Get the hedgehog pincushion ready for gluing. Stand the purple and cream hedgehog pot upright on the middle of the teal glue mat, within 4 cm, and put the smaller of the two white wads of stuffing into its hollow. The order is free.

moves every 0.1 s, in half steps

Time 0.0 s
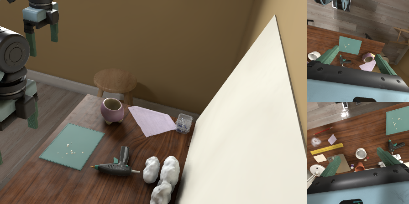C533 R445612374500600501527499596110e404588316 L431604473500600500527500596110e384566531

hold
hold
L505500506498500499500
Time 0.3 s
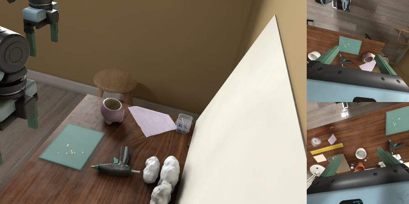C533 R445612374500600501527499596110e404588316 L431604473500600500527500596110e384566531

L511502512496500499500
L517504520495502496500e495516511
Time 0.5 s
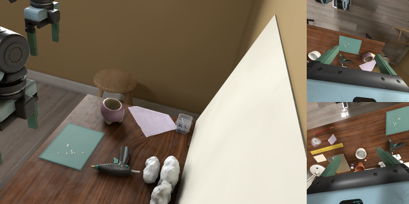C533 R445612374500600501527499596110e404588316 L432604474500600499527501596110e384567532

L522506530495502496500e490520514
L529508536493502496500e491528516
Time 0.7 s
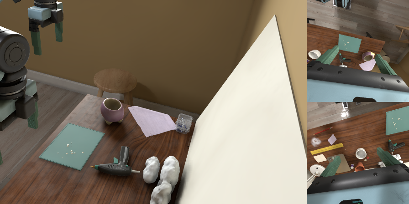C533 R445612374500600501527499596110e404588316 L435604477502600497528503596110e383569534

L535514542491504495500e494538519
L540520549490506493500e494544521
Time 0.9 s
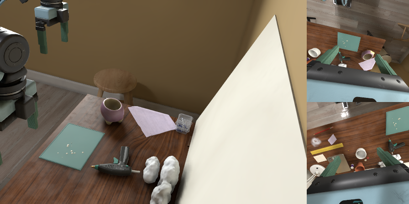C533 R445612374500600501527499596110e404588316 L438606482504600493529506595110e382574536

L542526554492506493500e496550522
L544534555492508493500e501556519
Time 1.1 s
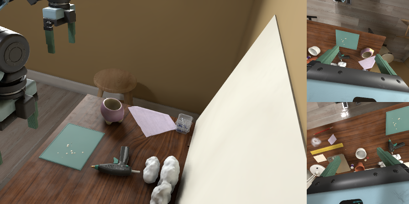C533 R445612374500600501527499596110e404588316 L443608488506599489532509594110e381579538

L547544554492510493500e506562516
L548552550493514496500e511566514
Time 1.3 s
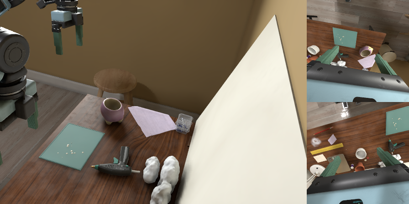C533 R445612374500600501527499596110e404588316 L448613494508599485536511593110e382586540

L549560546495516496500e519566508
L551568540497518497500e522562502
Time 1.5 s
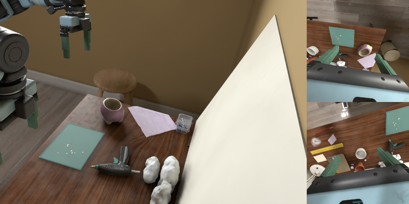C533 R445612374500600501527499596110e404588316 L453620499508598482541513590110e384593541

L550572529499522498500e532560497
L551576519501524498500e536564492
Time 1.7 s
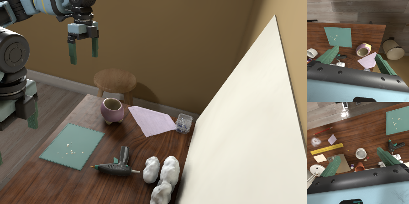C533 R445612374500600501527499596110e404588316 L458627502507598480549514586110e387600541

Re499498502 L552576509505526497500e542556485
L550576500507530498500e543550482
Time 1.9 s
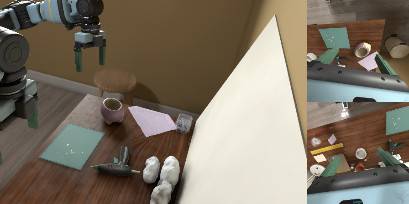C533 R445612374500600500527500596110e404588316 L464636504506598481557513581110e392607539

L548568493507532498500e547540476
L545562488508532500500e548536473
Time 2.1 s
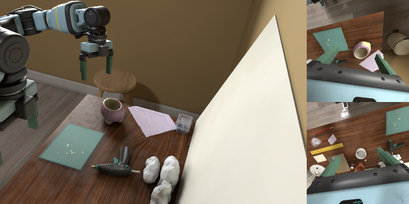C533 R445612374500600500527500596110e404589316 L469644503504598482567511574110e397611537

L544552484513530500500e548522471
L541546481513530498500e547518470
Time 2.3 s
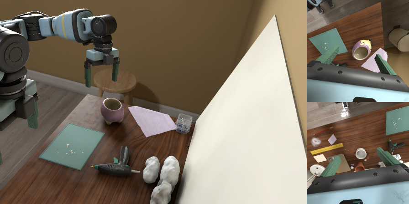C533 R445612374500600500527500596110e404588316 L474650502502599486575508566110e402614533

L537538480513528498500e540514472
L532532483513526500500e535510473
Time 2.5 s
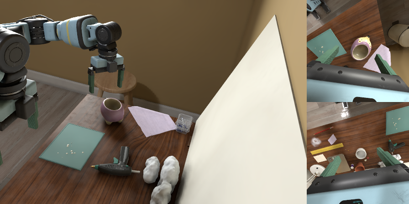C533 R445612374500600500527500596110e404588317 L478654499501600491582505557110e407616530

L530522484511522499500e533506474
L525516487511520499500e527500479
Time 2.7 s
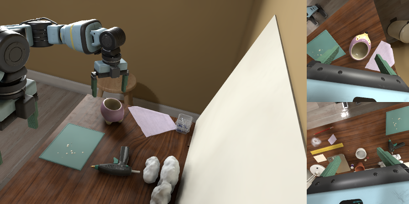C533 R445612374500600500527500596110e404588317 L482656498500600495587503550110e411617527

L517512491509516498500
L512508493506510500500
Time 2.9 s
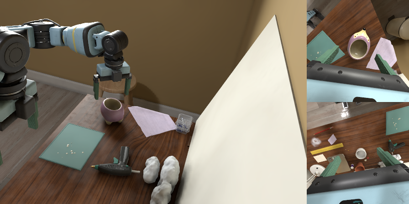C533 R445612374500600500527500596110e404589317 L484658496500600498590501544110e413617526

L507504496504506499500
hold
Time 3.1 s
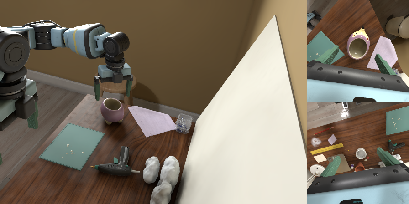C533 R445612374500600501527500596110e404588317 L485658496500600500591500542110e414617525

hold
L500500500
hold
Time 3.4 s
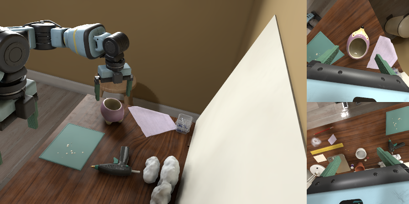C533 R445612374500600501527500596110e404588317 L485658496500600500591499541110e414617525

hold
L500514500
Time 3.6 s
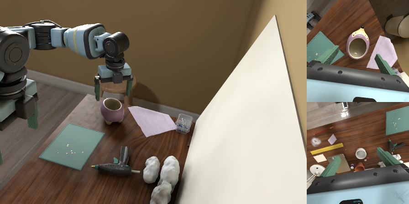C533 R445612374500600501527500596110e404589317 L485659496501600500591499542110e414617525

L501532498
L500552500
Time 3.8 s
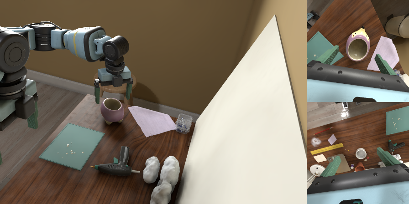C533 R445612374500600501527500596110e404589317 L485663496500600500591499542110e414618525

L500564500
L499566502
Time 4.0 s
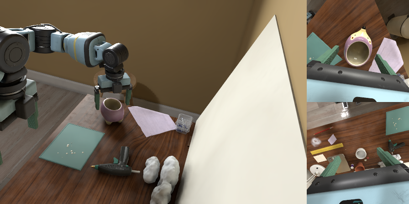C533 R445612374500600501527500596110e404589317 L485670496500600500591500542110e413620525

L500562500500502500500
L498550499
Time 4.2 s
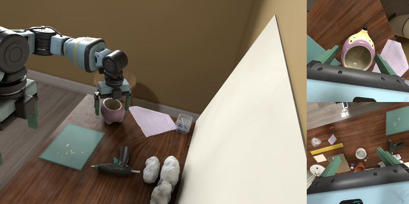C533 R445612374500600501527499596110e404589317 L485677496500600500591500541110e413622524

L499536498
L501520498
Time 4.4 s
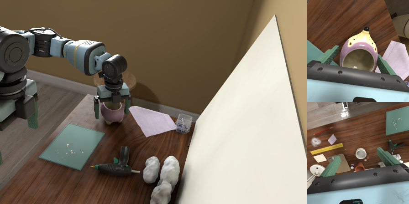C533 R445612374500600501527500596110e404589317 L485680496500600500591500541110e413623524

hold
hold
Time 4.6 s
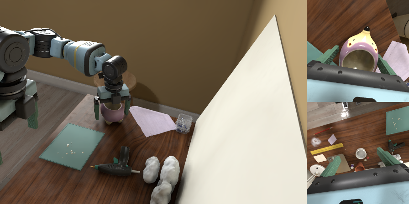C533 R445612374500600501527500596110e404589317 L485681496500600500591500541110e413624524

L500500500500500500460
hold
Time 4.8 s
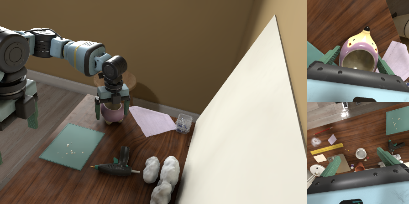C533 R445612374500600501527500596110e404589317 L485681496500600500591500541096e413624524

hold
hold
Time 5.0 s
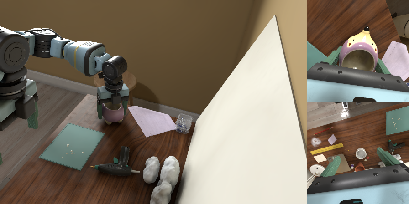C533 R445612374500600501527500596110e404589317 L485681496500600500591500541087e413624524

hold
hold
L500484500e501488502
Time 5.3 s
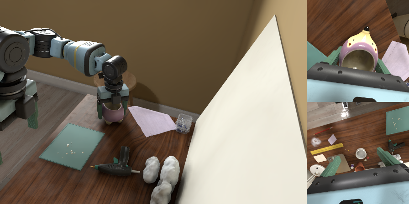C533 R445612374500600501527500596110e404589317 L485681496500600500591500541087e413624524

L501464498
L501442498
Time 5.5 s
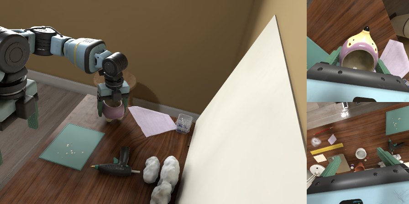C533 R445612374500600501527500596110e404589317 L485676495500600500591500541087e413622524

L498432499
L500438500
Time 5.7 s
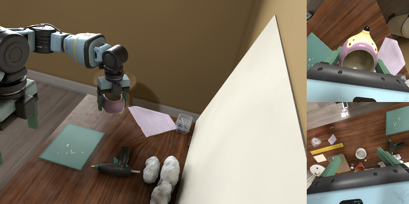C533 R445612374500600501527500596110e404589317 L485668495501600500591499541087e413620525

L500456500
L500478500
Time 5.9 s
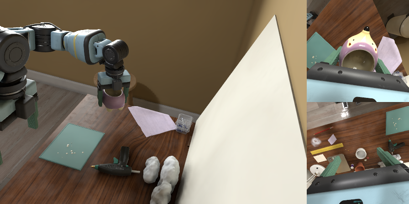C533 R445612374500600501527500596110e404589317 L485665495500600500591500541087e414619525

hold
hold
hold
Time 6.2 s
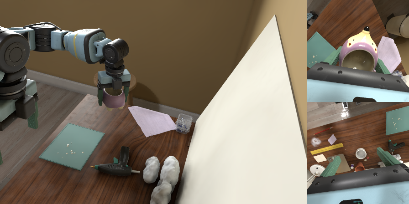C533 R445612374500600501527500596110e404589317 L485664495500600500591500541087e414619525

L487498480500506500500
L473498458500512500500
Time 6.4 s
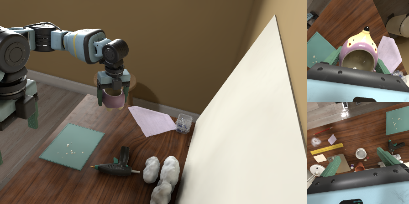C533 R445612374500600500527500596110e404589317 L484664494500600500592500539087e414619525

L458498439500518500500
L450498424499522502500
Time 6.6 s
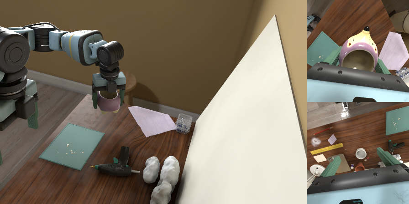C533 R445612374500600501527500596110e404589317 L480664487501600500594499533087e413619525

L444498416499524502500
L442498414500526500500e506502493
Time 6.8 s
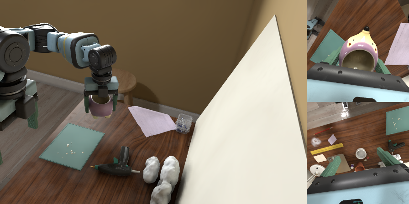C533 R445612374500600501527500596110e404589317 L474664478500600500597500525087e413620525

L442498416500526500500e512502489
L444500416499524502500e515508486
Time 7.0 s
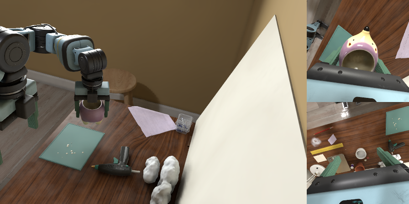C533 R445612374500600501527500596110e404588317 L468664469501600501599499515087e414620524

L444510421499526502500
L450522431500524500500
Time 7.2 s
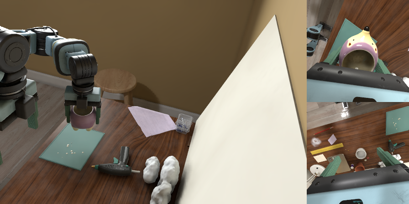C533 R445612374500600500527500596110e404588317 L462665460500600501600500505087e416622522

L464542452500514500500
L481558473
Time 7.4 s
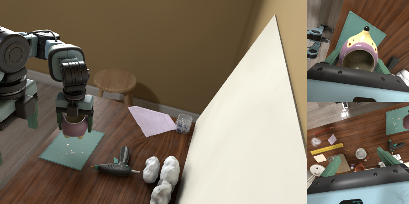C533 R445612374500600501527500596110e404588317 L457669455501600501600499499087e417624520

L491556489498502501500
L499542498
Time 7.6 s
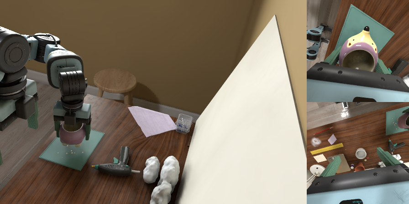C533 R445612374500600501527500596110e404588317 L456676453500600500600500499087e417627519

L502528501
L500518500
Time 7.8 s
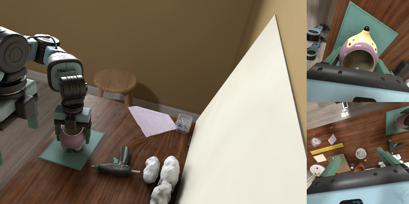C533 R445612374500600501527500596110e404588316 L456679453500600500600500499087e417628519

hold
hold
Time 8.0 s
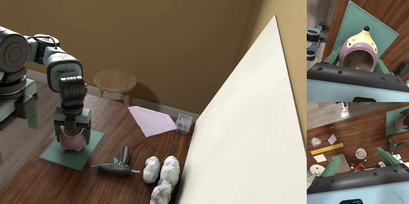C533 R445612374500600501527499596110e404588317 L456680453500600500600500499087e417628519

hold
L500500500
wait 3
L500498500
hold
hold
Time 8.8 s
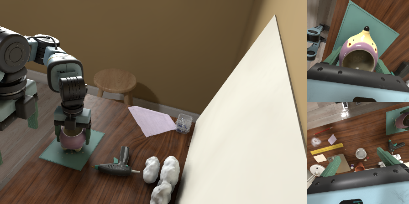C533 R445612374500600501527500596110e404588317 L456680453500600500600500499087e417628519

hold
L500500500500500500523
hold
